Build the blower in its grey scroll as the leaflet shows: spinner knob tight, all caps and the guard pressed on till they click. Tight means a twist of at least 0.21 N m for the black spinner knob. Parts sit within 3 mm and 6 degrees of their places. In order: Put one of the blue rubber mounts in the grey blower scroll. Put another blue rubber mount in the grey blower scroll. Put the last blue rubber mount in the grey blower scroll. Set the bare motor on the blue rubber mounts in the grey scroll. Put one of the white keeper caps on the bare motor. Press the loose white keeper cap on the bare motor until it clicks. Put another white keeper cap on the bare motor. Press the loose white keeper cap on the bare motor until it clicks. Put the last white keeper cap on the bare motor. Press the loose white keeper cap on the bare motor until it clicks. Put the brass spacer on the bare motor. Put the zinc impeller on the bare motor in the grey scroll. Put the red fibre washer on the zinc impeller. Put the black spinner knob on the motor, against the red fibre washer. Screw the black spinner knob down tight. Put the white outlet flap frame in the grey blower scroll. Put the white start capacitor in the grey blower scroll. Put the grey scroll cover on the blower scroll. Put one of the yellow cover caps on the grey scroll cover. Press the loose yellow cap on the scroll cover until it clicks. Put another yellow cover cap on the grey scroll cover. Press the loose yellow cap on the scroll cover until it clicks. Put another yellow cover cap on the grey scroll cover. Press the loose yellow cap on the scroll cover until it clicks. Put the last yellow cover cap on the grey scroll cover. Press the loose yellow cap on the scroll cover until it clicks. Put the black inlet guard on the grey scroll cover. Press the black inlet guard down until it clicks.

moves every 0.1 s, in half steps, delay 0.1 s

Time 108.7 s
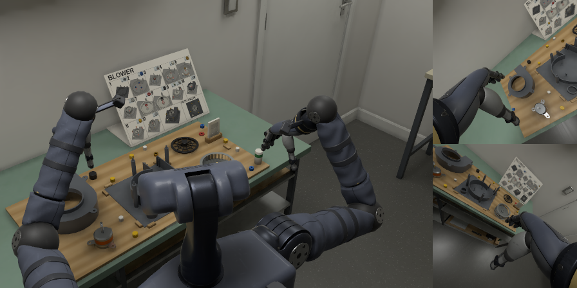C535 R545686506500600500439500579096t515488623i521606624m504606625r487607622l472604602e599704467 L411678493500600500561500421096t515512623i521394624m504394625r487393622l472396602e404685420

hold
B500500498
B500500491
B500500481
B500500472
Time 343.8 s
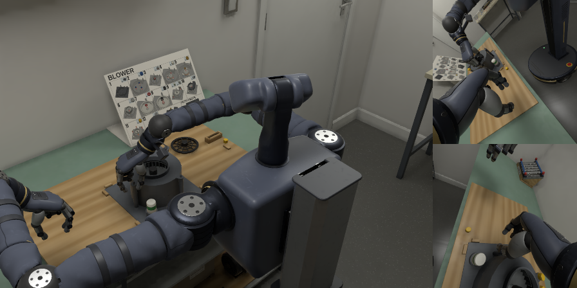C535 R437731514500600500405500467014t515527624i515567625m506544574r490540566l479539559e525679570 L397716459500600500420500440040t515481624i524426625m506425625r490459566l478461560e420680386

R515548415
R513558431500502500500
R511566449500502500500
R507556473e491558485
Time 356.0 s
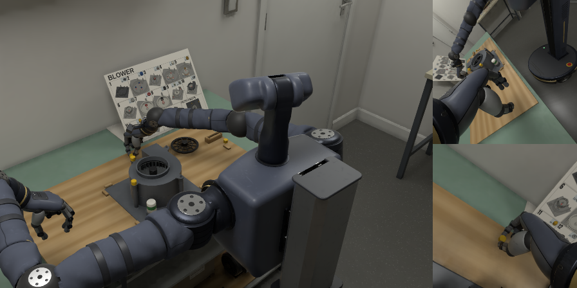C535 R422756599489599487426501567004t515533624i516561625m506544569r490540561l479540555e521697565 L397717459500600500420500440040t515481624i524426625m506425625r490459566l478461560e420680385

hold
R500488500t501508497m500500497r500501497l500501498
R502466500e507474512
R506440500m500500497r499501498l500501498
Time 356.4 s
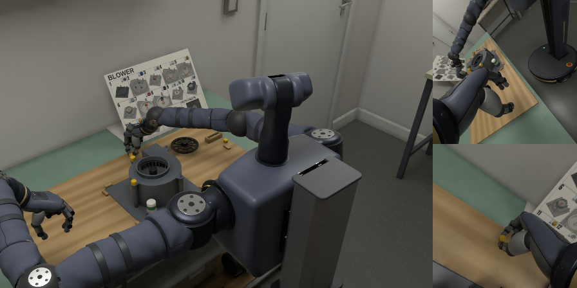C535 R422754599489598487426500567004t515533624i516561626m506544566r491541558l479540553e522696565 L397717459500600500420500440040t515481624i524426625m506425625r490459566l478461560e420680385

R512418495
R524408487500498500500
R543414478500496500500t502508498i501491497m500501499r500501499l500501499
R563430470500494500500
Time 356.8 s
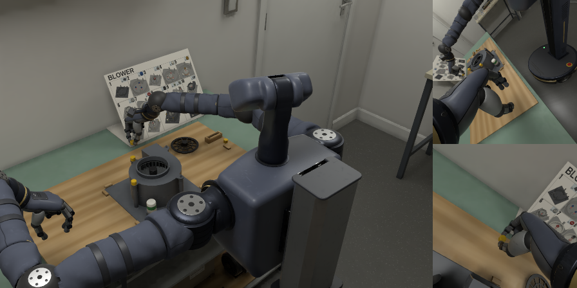C535 R425737597488599488426500567004t515534624i516561626m507544564r490541557l478541552e527687572 L397717459500600500420500440040t515481624i524426625m506425625r490459566l478461560e420680385

R579446464498494500500e589464549
R588456460498494500500
R589462456498492500500
R585472457498492500500
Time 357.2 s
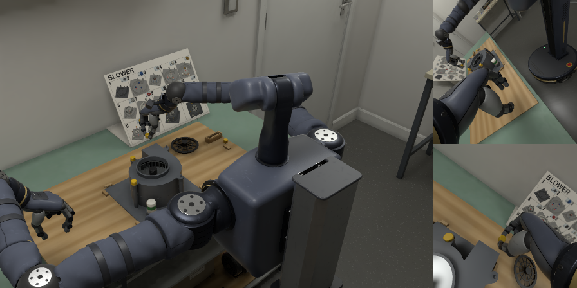C535 R442725589488599487423499564005t516533624i516560625m507545563r490542556l478542551e546680582 L397717459500600500420500440040t515481624i524426625m506425625r490459566l478461560e420680385

R580486462498494500500
R561508472499496498500e555500512
R532530485e528506505
R510532494
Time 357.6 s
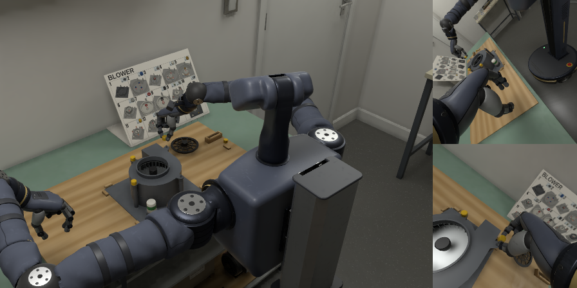C535 R457724582489599487421499561005t516533624i516560625m507545563r490542556l478542551e562678586 L398716459500600500420500440040t515481624i524426625m506425625r490459566l478461560e420679385

R500518498
hold
hold
hold
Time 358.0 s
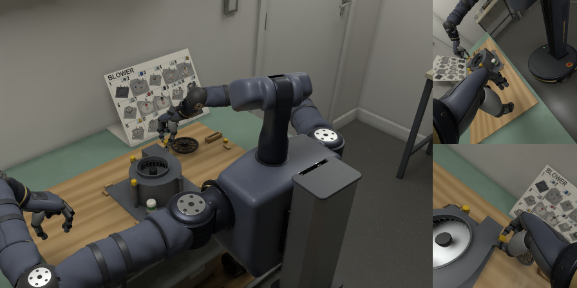C535 R458727582490599486421500561005t516533624i516560625m507545563r490542556l478542551e563680586 L397717459500600500420500440040t515481624i524426625m506425625r490459566l478461560e420680385

R500502502
R500506502
R502510500t499509498r500501500
R502512500
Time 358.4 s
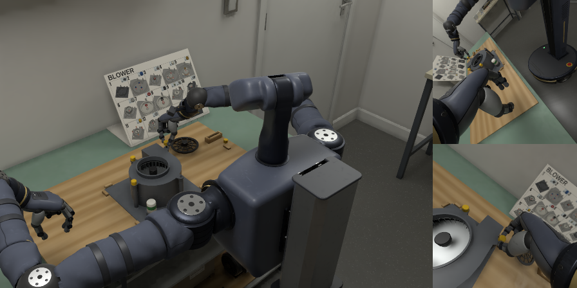C535 R458728582490599486421500561005t516533624i516560625m507545563r490542556l478542551e563680586 L397717459500600500420500440040t515481624i524426625m506425625r490459566l478461560e420680385

R500512500
R500512500
R502512500
R502508500
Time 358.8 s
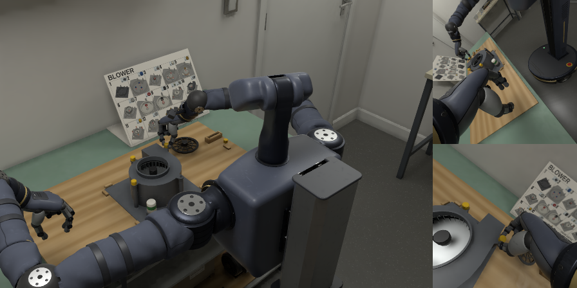C535 R458731582490598486421500561005t514533624i516560625m507545563r490543556l478542551e563681586 L397717459500600500420500440040t515481624i524426625m506425625r490459566l478461560e420680385

hold
Rt502508498
hold
Rt501507498i501493498
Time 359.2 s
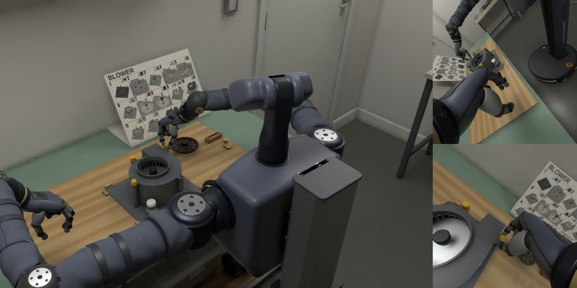C535 R458731582489598486421500561005t515533624i516560625m507545563r490543556l478542551e563682586 L397716459500600500420500440040t515481624i524426625m506425625r490459566l478461560e420680385

R500502500t500503499i500498499
R500500500t499500500i500501500
Rt499498500i500502500
R500498500t500497500i500503500
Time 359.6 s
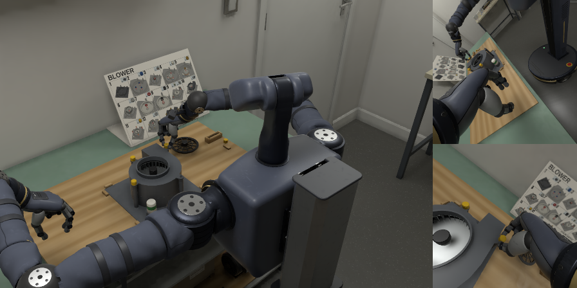C535 R458731582490598486421500561006t515532624i515562625m507545563r490543556l478542551e563682586 L397717459500600500420500440040t515481624i524426625m506425625r490459566l478461560e420680385

R500492500t500496500i500504500
R502484500t500495500i499504500m500500503r500498504l500499501
R502480500m500499506r500499504l501498505
R500482500m500497506r500497504l500498504
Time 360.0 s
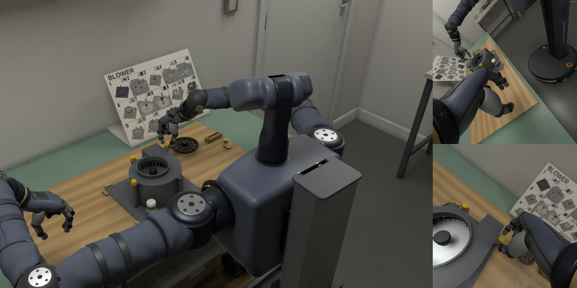C535 R458729582490599486421500561013t514528624i515566625m507545565r490542558l478541552e563681586 L397717459500600500420500440040t515481624i524426625m506425625r490459566l478461560e420680385

R500490498m500499506r500499505l501498504
R500496500m500501504r500499505l501498503
Rm499501504r500501503
R500500500r500500502l500500502
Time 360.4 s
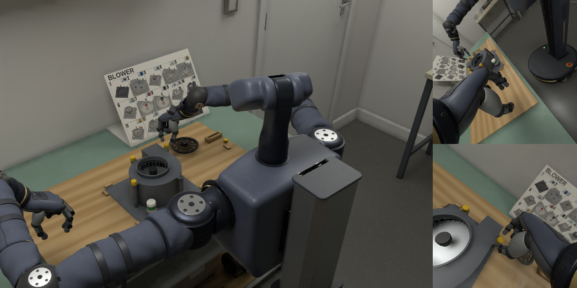C535 R458727582490599486421500561014t514526624i515567625m507544571r490540564l479538557e563680586 L397717459500600500420500440040t515481624i524426625m506425625r490459566l478461560e420680385

Rr500500502
Rm500500501
Rl500501501
Rm500500501
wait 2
R500502500t501505500i501495500
R500504500
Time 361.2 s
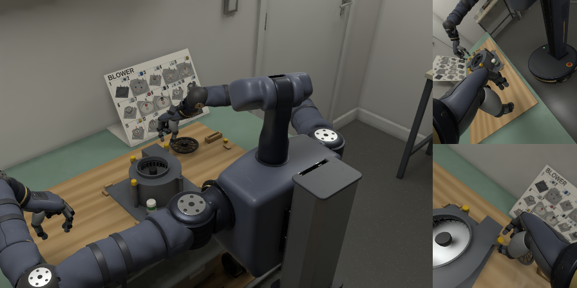C535 R458727582490599486421500561014t514526624i515567625m506543574r490540566l479539559e563680586 L397716459500600500420500440040t515481624i524426625m506425625r490459566l478461560e420680385

Rt500505500i500495500
R500502500t500504500i500495500
R500506500t500504500i500495500
R500510500t500504500i500495500
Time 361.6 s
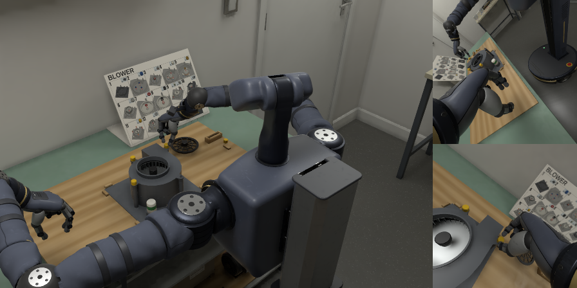C535 R458728582490599486421500561005t515532624i516561626m506543574r490540566l479539559e563680586 L397716459500600500420500440040t515481624i524426625m506425625r490459566l478461560e420680385

R500510500t500504500i501495500
R500510500t500504499i501495499
R502512500t500507497i501493497m500500498r500500498l500500499
R500514500r500500497l500500498
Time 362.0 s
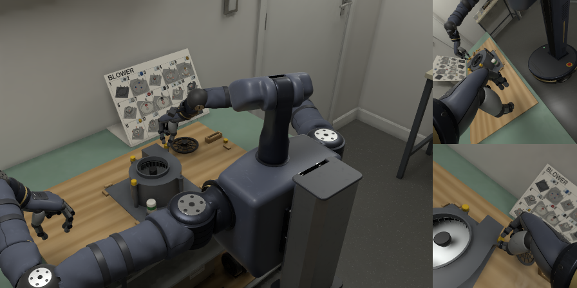C535 R458729582489598486421499561001t515534624i516558626m506544574r490540566l479539559e563681586 L398716459500600500420500440040t515481624i524426625m506425625r490459566l478461560e420680385

Rm500500497
Rt501507498
hold
hold
R504490501t500504499i500497499
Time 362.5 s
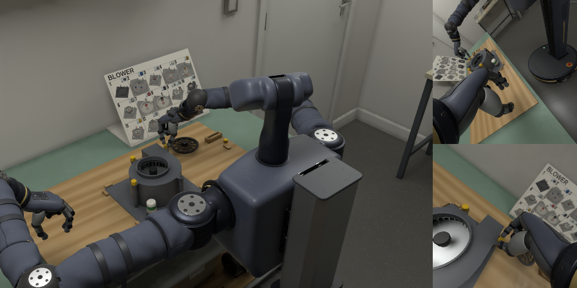C535 R457729582489598486421500561001t515534624i516557625m506544571r490540564l478539557e563681586 L398716459500600500420500440040t515481624i524426625m506425625r490459566l478461560e420680385

R509470506500498500500t499500500i500499500e510480500
R527464523502488500500t500496500i500503500e532478504
R549472541504478499500t500490501i499511501m500500502r500500501l500500501
R568494558505472497500t500491501i499510501r500500502l500500502
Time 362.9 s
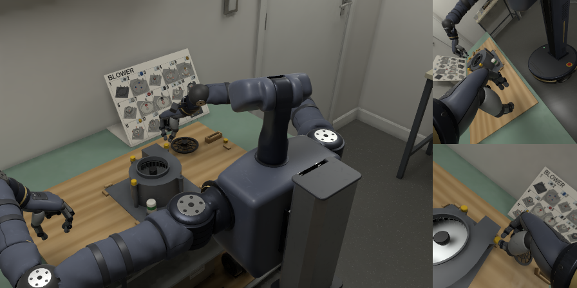C535 R460724584490599487418500558000t515535623i516556625m506544571r490540564l478539557e566678587 L397717459500600500420500440040t515481624i524426625m506425625r490459566l478461560e420680385

R576516566505470495500i499508501m500500502
R578526569505468497500m500500502
R578528567507466498500m500500501
R578526567507466498500
